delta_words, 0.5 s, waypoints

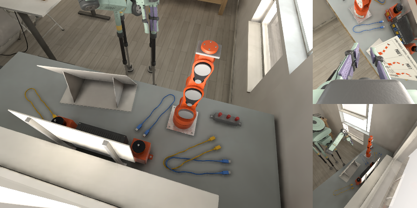R -13 478 680, 12 90 -41, -76 -18 -62, 30. Base. Camera 860, 2 86 51, 100 -3 0

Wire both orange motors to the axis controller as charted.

R down 1 near 2 B584504441
